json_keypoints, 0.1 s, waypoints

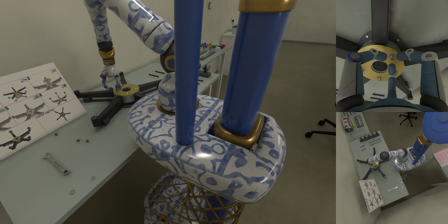R 526 -68 874, 1 0 -100, 100 -8 1, 24, tips 0 -20 132, 17 10 132, -17 10 132. Base. Camera -230 452 1296, 49 -66 -56, -82 -58 -3
{"arm": {"points": [525.1, -68.1, 994.5, 504.2, -66.1, 874.3, 547.7, -69.8, 874.6], "thumb": [0.0, -20.3, 132.3], "index": [17.2, 9.7, 132.3], "middle": [-16.9, 9.8, 132.5]}, "base": [0.0, 0.0, 0.000]}

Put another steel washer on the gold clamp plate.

{"arm": {"points": [487.7, -10.9, 1010.7, 466.6, -9.7, 890.6, 510.2, -13.4, 890.9], "index": [17.6, 9.4, 132.3], "middle": [-17.0, 9.9, 132.4]}, "base": [0.1, 0.8, 0.000]}
